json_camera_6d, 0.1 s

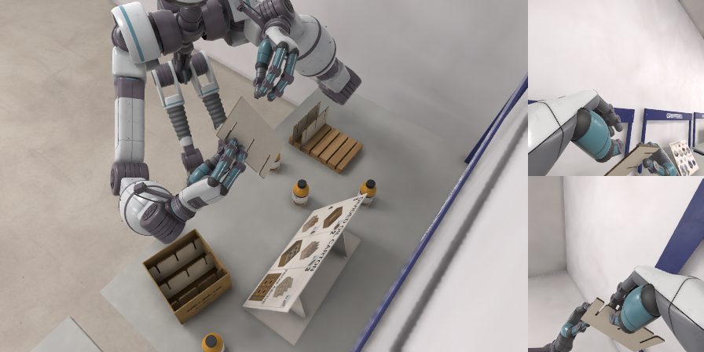R -71 -62 873, 52 -83 21, 60 18 -78, 0, tips 22 48 153, 34 68 154, 8 67 154. L 0 -194 869, -35 94 -4, -57 -18 80, 16, tips 21 -40 153, 34 -76 154, 9 -76 155. Base. Camera 1213, 1 -57 -82
{"right": {"position": [-0.071, -0.062, 0.873], "rotation": [-0.605, -0.535, -0.590, 0.600, 0.180, -0.779], "gripper": 0.000, "thumb": [0.022, 0.048, 0.153], "index": [0.034, 0.068, 0.154], "middle": [0.008, 0.067, 0.154]}, "left": {"position": [0.000, -0.194, 0.869], "rotation": [-0.745, -0.298, -0.597, -0.570, -0.181, 0.801], "gripper": 0.016, "thumb": [0.021, -0.040, 0.153], "index": [0.034, -0.076, 0.154], "middle": [0.009, -0.076, 0.155]}, "base": [0.000, 0.000, 0.000]}

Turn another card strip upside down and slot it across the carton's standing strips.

{"right": {"position": [-0.092, -0.045, 0.838], "rotation": [-0.690, -0.423, -0.588, 0.562, 0.200, -0.803], "gripper": 0.000, "thumb": [0.025, 0.064, 0.148], "index": [0.032, 0.060, 0.152], "middle": [0.008, 0.060, 0.150]}, "left": {"position": [-0.034, -0.178, 0.845], "rotation": [-0.726, -0.354, -0.590, -0.586, -0.129, 0.800], "gripper": 0.016, "thumb": [0.021, -0.040, 0.153], "index": [0.033, -0.077, 0.155], "middle": [0.009, -0.077, 0.155]}, "base": [0.000, 0.000, 0.000]}
